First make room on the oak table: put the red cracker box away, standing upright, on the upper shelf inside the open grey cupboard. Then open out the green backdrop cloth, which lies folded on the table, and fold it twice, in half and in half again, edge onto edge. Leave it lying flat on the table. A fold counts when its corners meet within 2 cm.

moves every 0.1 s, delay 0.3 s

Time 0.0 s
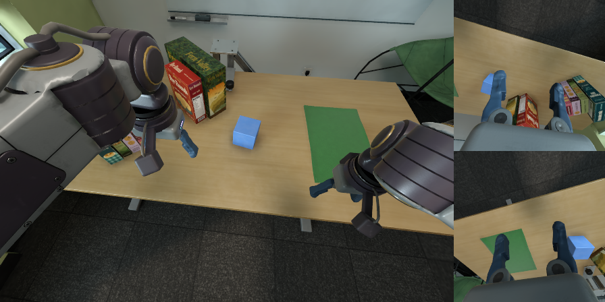C558 R556594281500600500401500511072e574534227 L470575298500600500401500511072e447527234 E507559

hold
E493498
E473491
E445481
E414471
E385462
E362454
E346449
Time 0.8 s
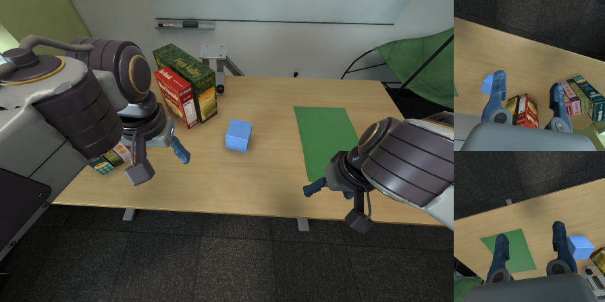C556 R552595286500600500400500502072e574534233 L465576295500600500400500502072e447527228 E501557

E339446
E341446
E352450
E370456
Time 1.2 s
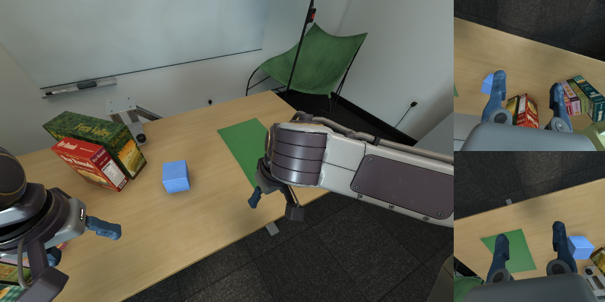C546 R517598304500600500414500449072e564538271 L438579266500600500414500449072e458530200 E470546

E395465
E426475
hold
hold
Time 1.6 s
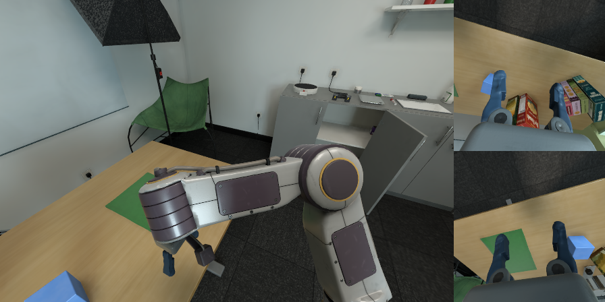C533 R468602298500600500463500407072e526542300 L430583219500600500463500407072e486535180 E432534

hold
hold
hold
hold
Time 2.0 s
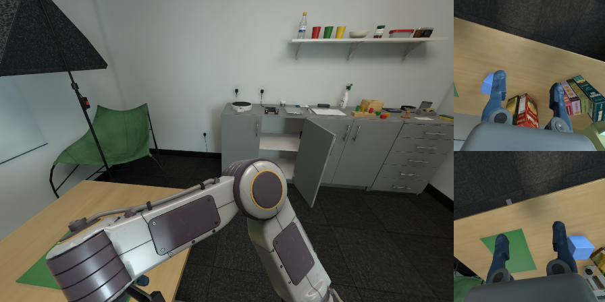C528 R452604288500600500487500401072e507544304 L434585202500600500487500401072e498537177 E417529

hold
R500499500 L500499500
R500494500e500494500 L500494500e500494500
R500485500e500485500 L500485500e500485500
R500476500e500477499 L500476500e500477500
R500470500e501473498 L500470500e500474501
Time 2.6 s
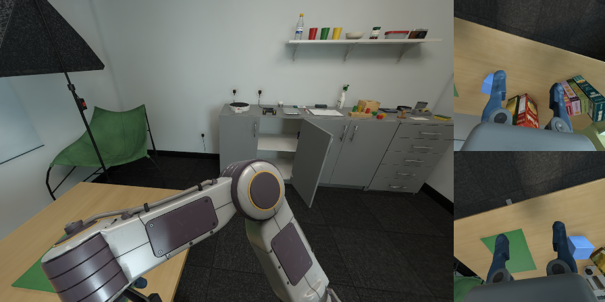C528 R452604287500600500488500401072e507544304 L434585202500600500488500401072e499537177 E417529

R500469500e501472497 L500469500e500474501
R500471500e501473498 L500471500e500474501
R500475500e500474500 L500475500e500474500
R500482500e498478504 L500482500e500475499
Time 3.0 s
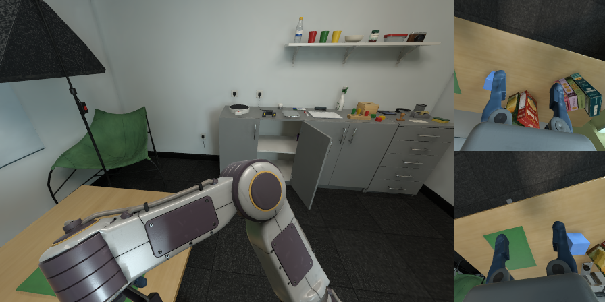C528 R452603287500600500487500401072e507545304 L435584201500600500488500401072e499538178 E417529

hold
hold
hold
hold
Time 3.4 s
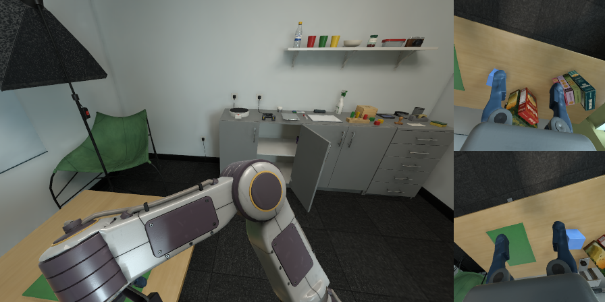C528 R452604287500600500488500401072e507544304 L435584202500600500488500401072e499538178 E417529

hold
E503502
E522509
E552520
E587534
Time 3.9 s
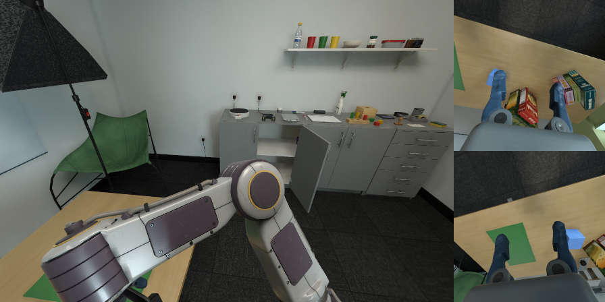C528 R452604287500600500488500401072e507544305 L435585202500600500488500401072e499537177 E417529

E614544
E630551
E630551
E614545
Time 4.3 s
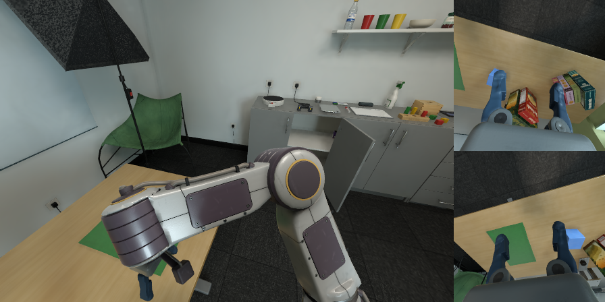C533 R467602297500600500464500407072e525542301 L430583218500600500464500407072e487535179 E431534

E585533
hold
hold
hold
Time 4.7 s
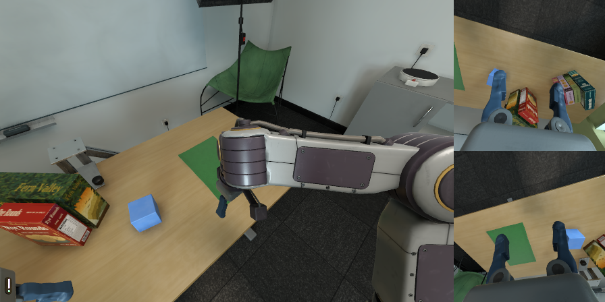C545 R506598306500600500422500438072e558538280 L434579257500600500422500438072e463530195 E462546

hold
hold
hold
hold
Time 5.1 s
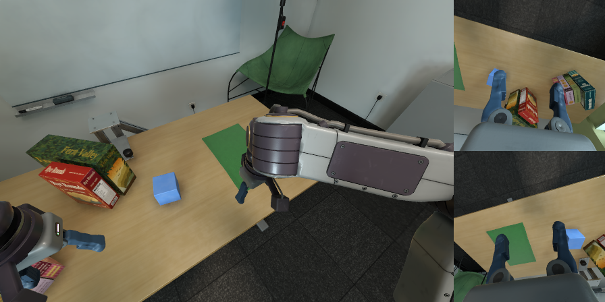C548 R515597305500600500415500448072e563537273 L437578265500600500415500448072e459530200 E468549

B501501502
B503504511
B508509526
B512515542
B516520555
B518523564
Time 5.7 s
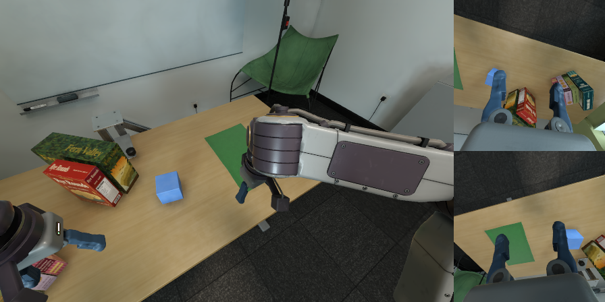C548 R515597305500600500415500448072e564537272 L437578265500600500415500448072e459530200 E468549

B519524568
B519524567
R500500500 L500500500 B518523563
B515519554
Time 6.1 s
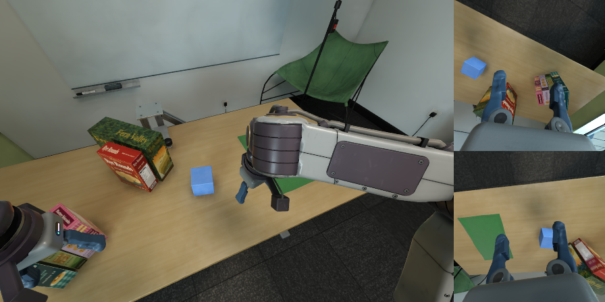C548 R515597305500600500415500448072e566537271 L437578265500600500415500448072e460530201 E468549

B512514541
B507509525
B503504511
B504502511
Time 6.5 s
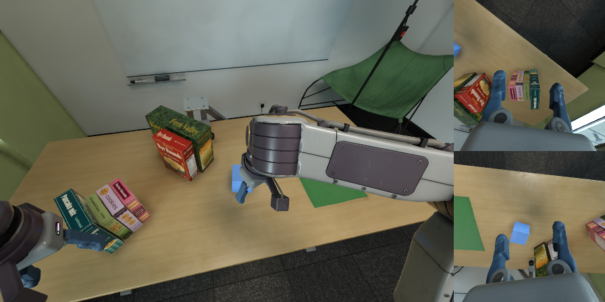C548 R515597305500600500415500448072e565537272 L437578265500600500415500448072e460530200 E468549

B510505524
B517509541
B523512554
B527515563
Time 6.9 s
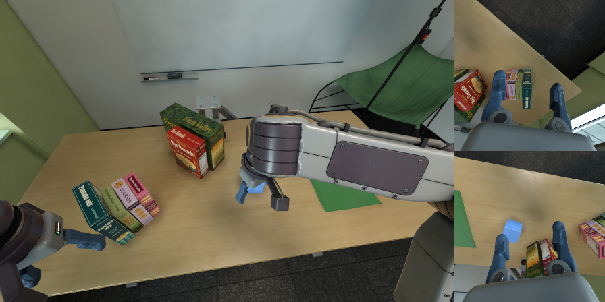C548 R515597305500600500415500448072e563537272 L438578265500600500415500448072e459530200 E468549

B528516568
B528516568
B526515563
B522512554
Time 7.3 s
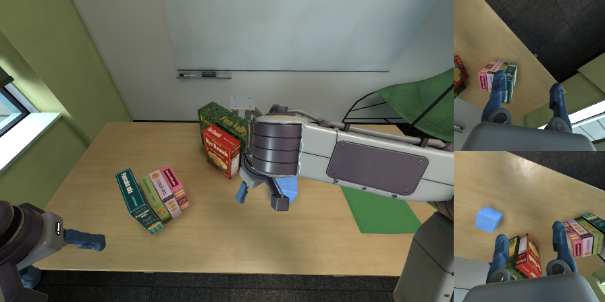C548 R515597305500600500415500448072e566537271 L437578265500600500415500448072e460530200 E468549

B517509541
B511506526
hold
hold
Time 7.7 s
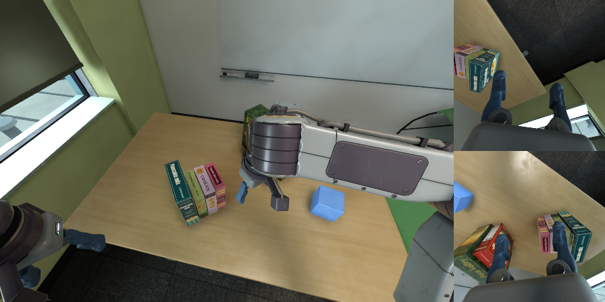C548 R515597305500600500415500448072e565537271 L437578265500600500415500448072e460530200 E468549

hold
hold
hold
hold
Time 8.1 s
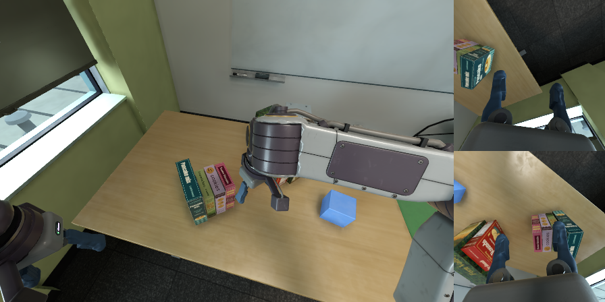C548 R515597305500600500415500448072e562537273 L437578265500600500415500448072e458530200 E468549

hold
R509503519504500502493 L497508491
R517506538507500505486 L495515481
R524509551510499506500 L493520475e494494478
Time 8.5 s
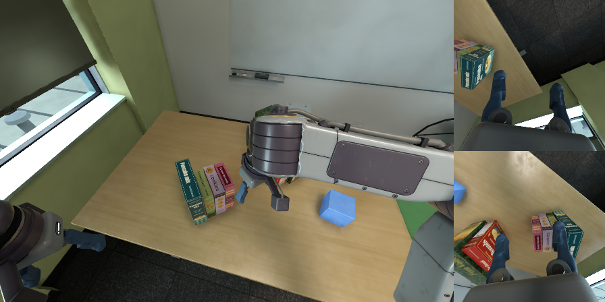C548 R515597305500600500415500448072e563537273 L437578265500600500415500448072e459530200 E468549

R526510554511499507479 L493521473e486496479
R526510555512499507500 L492521472e478499480
R526509555512500507471 L493521471e473502480
R526509556512500507500 L493521471e471504480
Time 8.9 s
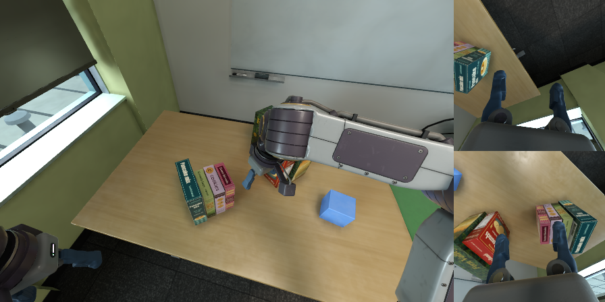C548 R521599317495600508415500447072e567539275 L436583259500600500415501448072e458528195 E468549

R526509556512500507465 L493522472e470506480
R526509556512499507500 L492522472e471507480
R526508555512499506472 L492522473e471509480
R527509555512500506500 L493521472e471511480
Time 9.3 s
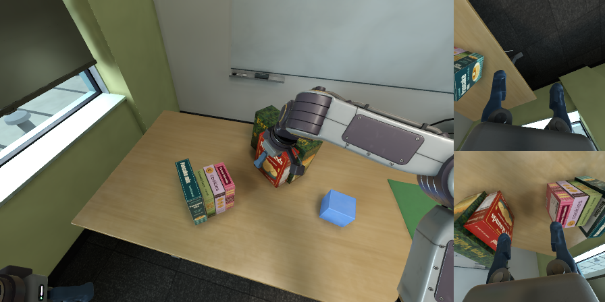C548 R530603337486597520416499446061e573544279 L433591249500600501415501448072e449528187 E468549

R527509555512500507483 L493522472e471513480
R527509556513500507500 L493522472e472516480
R525508553512500506500 L493521474e474516481
R518505537509500504500 L495514482e483512487
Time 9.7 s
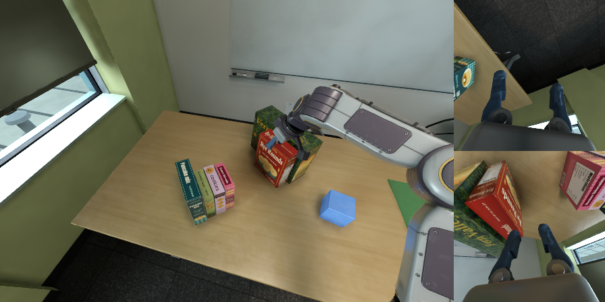C548 R539606356478592532416499445025e576550284 L430599239500600501415500448072e438532180 E468549

hold
R503500506
hold
hold
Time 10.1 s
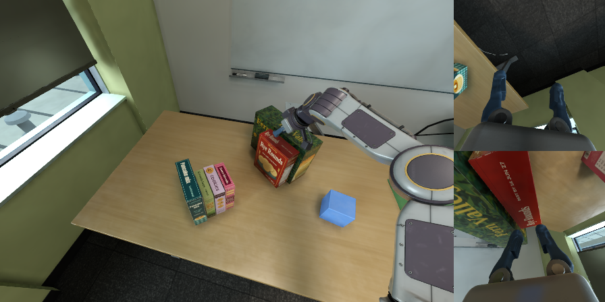C548 R546608372472586542416500445022e577557290 L428605231500600500415500448072e429537173 E468549

R492509512
R484517524
R480523530 L499500500
R480524529
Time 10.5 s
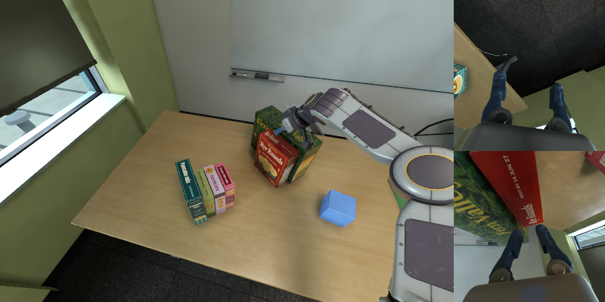C548 R547608373472585544416500445022e577558290 L428605230500600500415500448072e429537173 E468549

R485523521
R490520514
R495513507
hold
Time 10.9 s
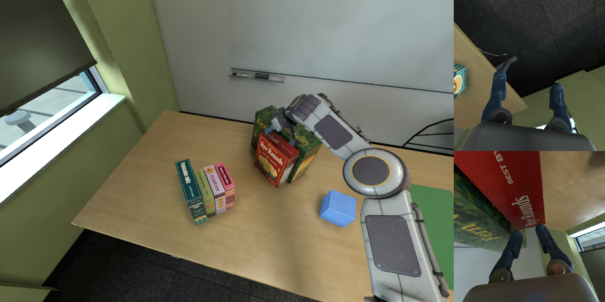C548 R540616383472586543416500445022e566566296 L428605230500600500415500448072e429537173 E468549

hold
R500505500500500500500
R500505500
hold
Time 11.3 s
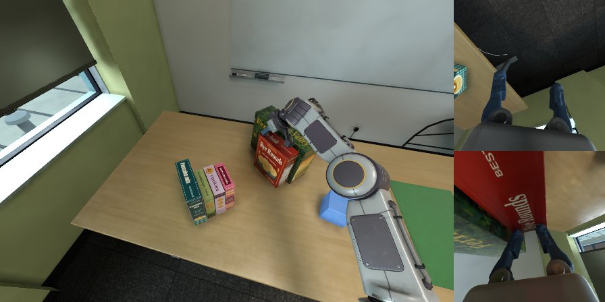C548 R538619385471585544416500445022e561572298 L428605230500600500415500448072e429537173 E468549

hold
R507505491
R513505481
R518505474
R520505469
R519505468
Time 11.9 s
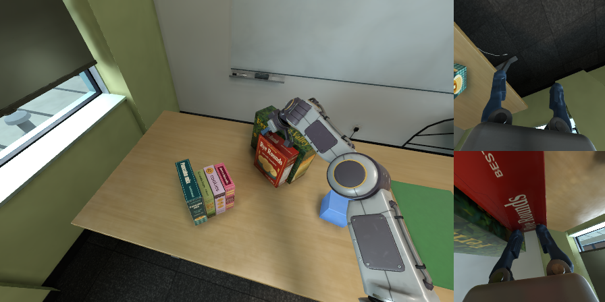C548 R539619385471585544416500445022e563571298 L428605230500600500415500448072e429537172 E468549

R519505469
R519505469
R520505469e536500484
R520505469
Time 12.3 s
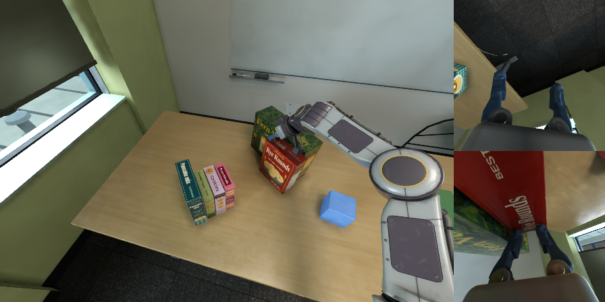C548 R545619376471584545416501445022e577563293 L428605231500600500415500448072e429537172 E468549

R520505469
R519505469
R518505471
R513506479
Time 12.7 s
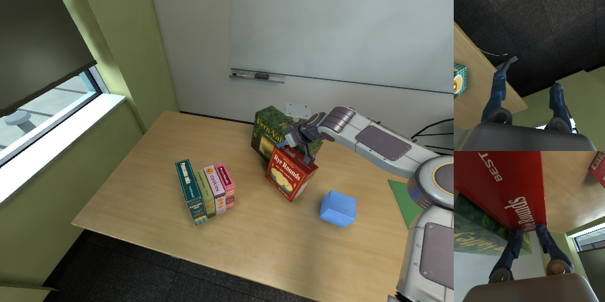C548 R551619366471584545416500445022e590562287 L428605231500600500415500448072e429537172 E468549

R507504488
R506495490
R508486487500500500517e512505492
R512484482506500504500e531536487
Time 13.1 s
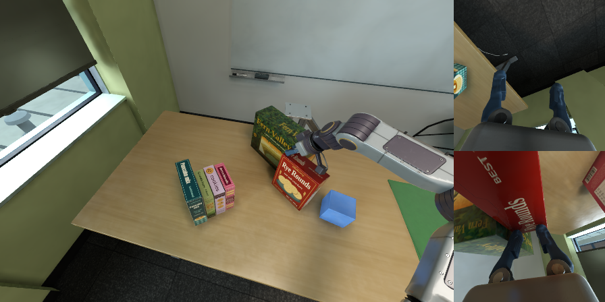C548 R557619357471584545416500445022e600564281 L428605230500600500415500448072e429537172 E468549

R514489478512499508534
R517496474516499511500
R520499472517500511540
R523501472517501511536e510591470
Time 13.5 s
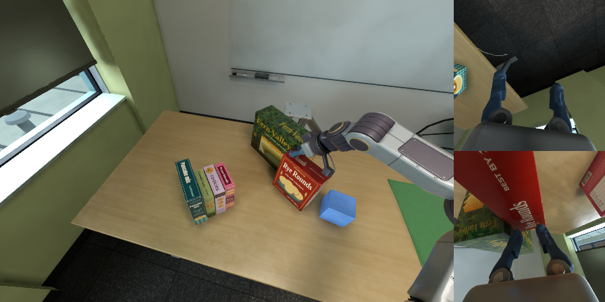C548 R560616353470583546416500445022e605568278 L428605230500600500415500448072e429537173 E468549

R523502473516501510500e506570463
R518502481512501507500e504543469
R510501490
hold
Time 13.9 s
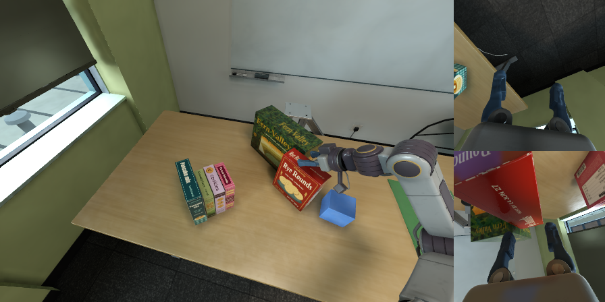C548 R565614344458568561417500444054e615603271 L428605230500600500415500448072e429537173 E468549

hold
hold
hold
hold
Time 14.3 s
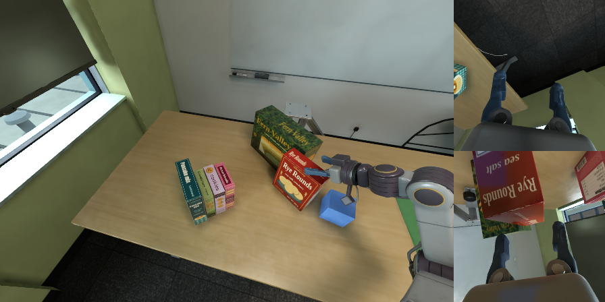C548 R570615339455558568417500445072e616614263 L428605230500600500415500448072e429537173 E468549

R496507507498498499500
R491513514497495498500e504484504
R489516517e506481502
R490515515e505483501
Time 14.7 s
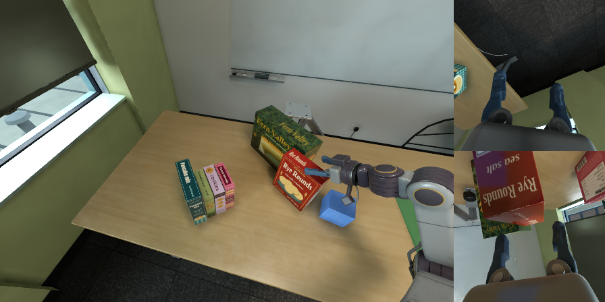C548 R570615339455558568417500445072e616614263 L428605230500600500415500448072e429537173 E468549

R491513513e504487500
R491511511e503488501
R494508508
R497504504
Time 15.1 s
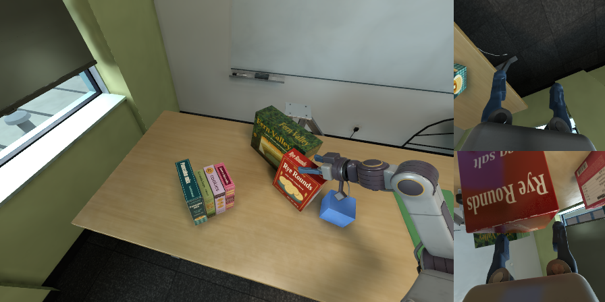C548 R567620344453561564419500441072e617609264 L428605230500600500415500448072e429537173 E468549

hold
R500500500500500500460
R500500500500500500460
R500500500500500500460
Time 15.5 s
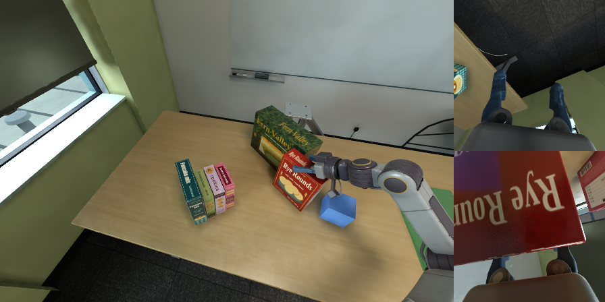C548 R564623347453561564419500441072e618605265 L428605230500600500415500448072e429537173 E468549

R500500501500500500460
R500500501500500500490
R500500500500500500490
R500500500500500500490
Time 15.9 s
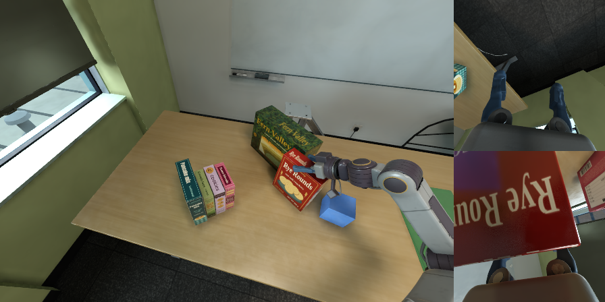C548 R564623347453561564419500441067e618605265 L428605230500600500415500448072e429537173 E468549

hold
hold
hold
hold
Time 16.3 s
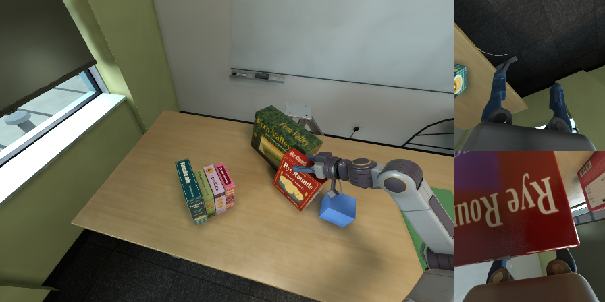C548 R564623347453561564419500441065e618605265 L428605230500600500415500448072e429537173 E468549

R502490498
R504480495
R505468494
R505463494e501485504
R504458495e500480507
R503455496e499476508
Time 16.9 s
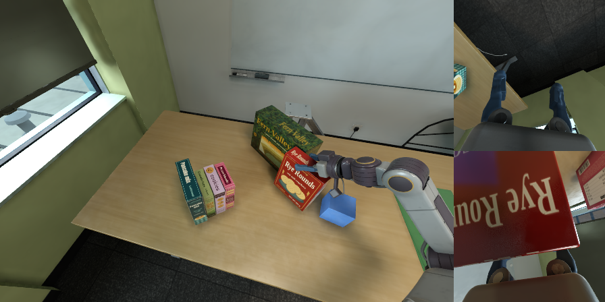C548 R565619346453561564419500441065e618605265 L428605230500600500415500448072e429537173 E468549

R503453496e497474511
R502455496
R501468497
hold
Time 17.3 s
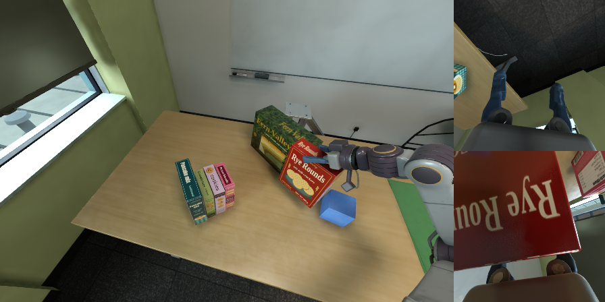C548 R567605344453561564419500441064e618599268 L428605230500600500415500448072e429537173 E468549

hold
hold
hold
R486499493500501500500
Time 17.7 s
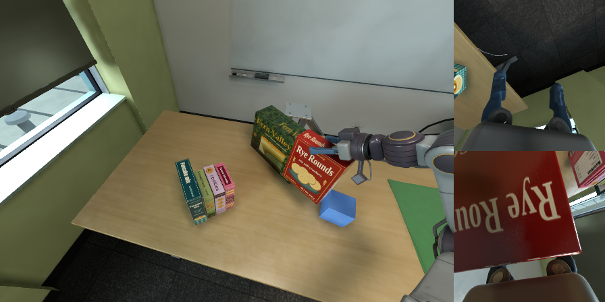C548 R567595343453561564419500441064e617592271 L428605230500600500415500448072e429537173 E468549

R471499486500502500500
R459500481500503500500
R457500479
R457500479500502500500
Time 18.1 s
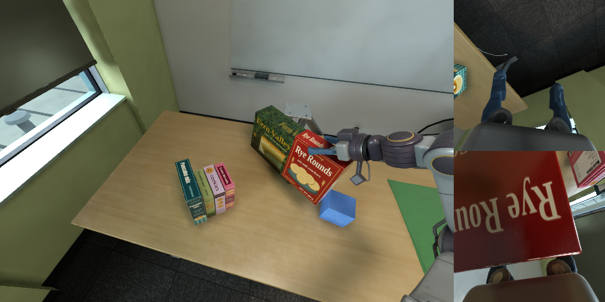C548 R565595342454561565419500442064e616592271 L428605230500600500415500448072e429537173 E468549

R457500479500502500500
R457500479500503500500
R459500480
R471500486500501499500
